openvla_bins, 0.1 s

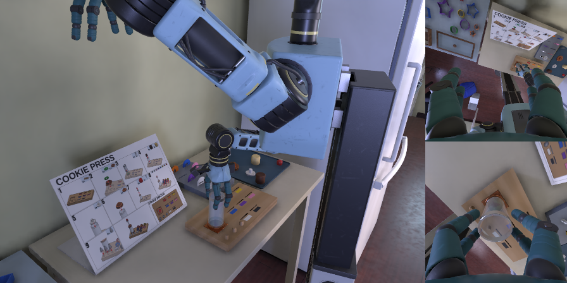R 15 186 1066, -3 91 42, -34 -40 85, 51, tips 19 -34 131, 19 33 131, -19 34 131, -19 -34 131. L -229 -235 691, -2 91 41, 33 -38 86, 112, tips 19 66 131, 19 -66 131, -19 -66 131, -19 66 131. Base. Camera 745, 2 -91 -41

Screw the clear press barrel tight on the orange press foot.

128 128 128 129 89 110 114 128 128 128 128 128 128 128 128 128 128 128 128 128 128 128 128 128 128 255 128 128 128 128 128 128 128 128 128 128 128 128 128 128 128
